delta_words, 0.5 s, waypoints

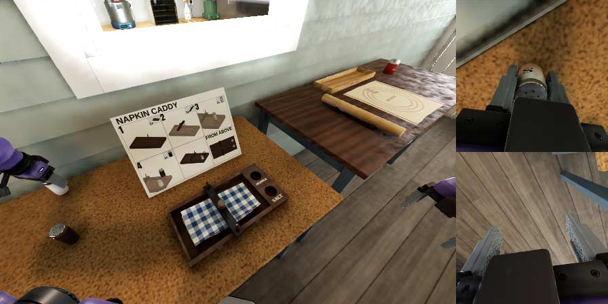R 503 433 189, 0 100 0, -26 0 97, 94. L -619 521 369, 2 98 21, 99 0 -12, 41. Base. Camera 574, 0 70 71, 100 0 0

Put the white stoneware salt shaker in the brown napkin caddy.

R down 1 L right 133 up 35 near 20 tipaway 0 close 9 B500500500
